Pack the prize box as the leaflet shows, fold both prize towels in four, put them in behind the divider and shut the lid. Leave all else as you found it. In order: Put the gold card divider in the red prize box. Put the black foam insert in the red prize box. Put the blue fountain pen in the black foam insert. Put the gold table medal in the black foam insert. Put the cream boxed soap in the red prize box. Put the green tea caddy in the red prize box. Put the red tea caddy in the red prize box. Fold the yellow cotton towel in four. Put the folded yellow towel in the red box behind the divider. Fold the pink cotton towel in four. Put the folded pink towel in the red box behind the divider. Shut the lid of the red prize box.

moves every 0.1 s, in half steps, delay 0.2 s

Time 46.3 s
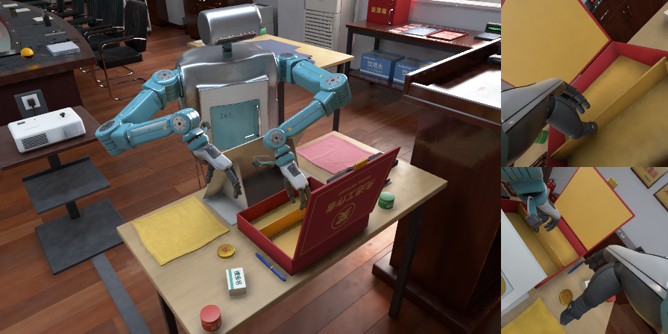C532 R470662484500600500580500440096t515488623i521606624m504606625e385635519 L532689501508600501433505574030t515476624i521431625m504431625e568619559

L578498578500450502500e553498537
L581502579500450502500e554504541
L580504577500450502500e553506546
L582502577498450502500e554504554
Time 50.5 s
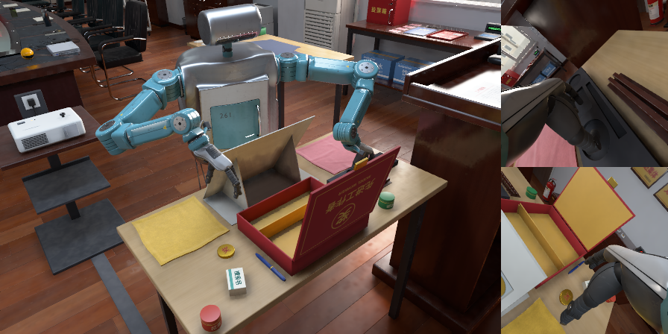C532 R470662484500600500580500440096t515488623i521606624m504606625e385635520 L599706567500600500420500440032t516487612i516423609m506456575e604626610

Lt500496499i500503500
Lt500497499i501505499m500500499
Lt501488497i502512496m500500497
L502502500t500499500i500501500m500501500
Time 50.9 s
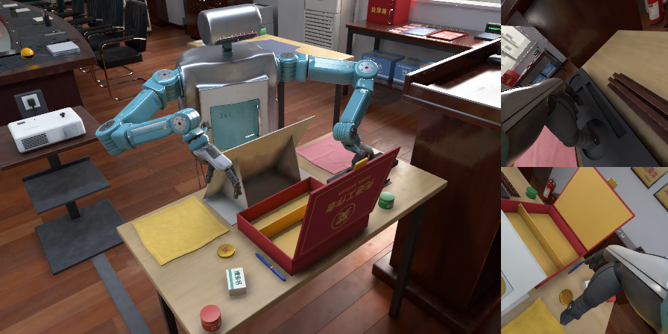C532 R470662484500600500580500440096t515488623i521606624m504606625e385635520 L599706567500600500420500440023t516480606i517428608m506456575e604626610

L502508500t501495499i501504499m500500499
L500512500t500504501i499494502m500500502
L500512498m500500501
L500512500t500504501
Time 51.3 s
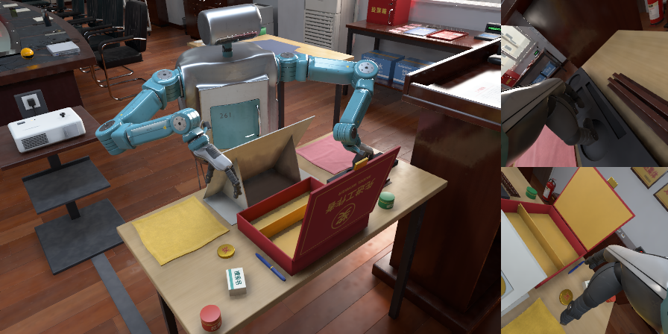C532 R470662484500600500580500440096t515488623i521606624m504606625e385635520 L600707567500600500420500440013t517474605i518434606m506457573e603626609

L500512500
L500510500
L502510500
L502510500
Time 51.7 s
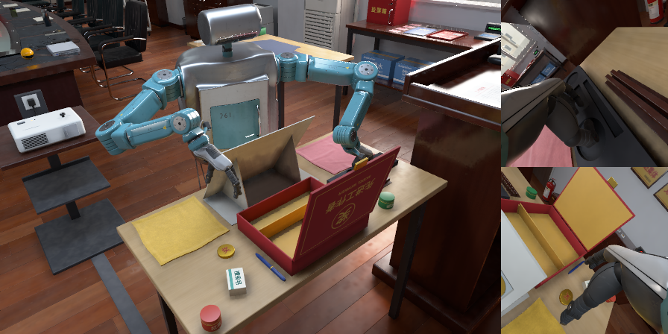C532 R470662484500600500580500440096t515488623i521606624m504606625e385635520 L599709567500600501420500440019t517477606i517429607m506457574e603627609

L500500500
hold
Li500499501
hold
